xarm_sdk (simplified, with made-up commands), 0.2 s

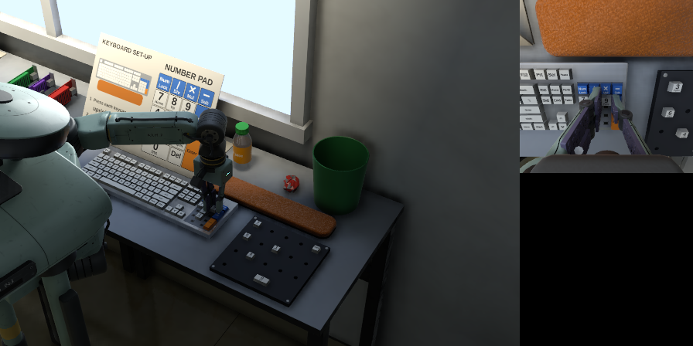R 667 38 844, 0 0 -100, 17 -98 0, 16. Base. Camera -333 -977 2169, 57 50 -65, 66 -75 1
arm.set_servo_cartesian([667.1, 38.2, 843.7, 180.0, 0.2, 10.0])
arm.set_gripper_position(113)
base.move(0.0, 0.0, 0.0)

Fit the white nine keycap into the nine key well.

arm.set_gripper_position(199)
